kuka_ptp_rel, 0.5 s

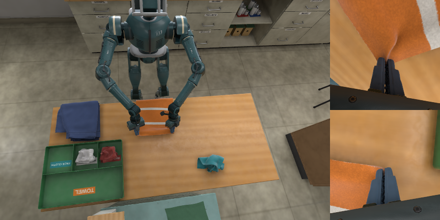R joints 84 17 -109 60 -108 51 -148, 664 -124 61, 45 0 -89, 34 -92 17, 2. L joints 85 17 -112 59 -106 50 97, 665 129 60, 46 1 -89, -60 74 -30, 4. Torso joints 414. Base. Camera 1013 -61 1323, -37 11 -92, 10 99 8

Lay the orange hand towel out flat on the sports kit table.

R: PTP_REL {A1 -0.28, A2 -0.46, A3 0.10, A4 -1.00, A5 0.39, A6 -0.06, A7 -0.67}
R: GRIP(0.2)
L: PTP_REL {A1 -0.32, A2 -0.32, A3 0.13, A4 -0.94, A5 0.44, A6 -0.14, A7 -0.76}
SET_base({forward 22.0, left 1.0, turn_left 0.11})
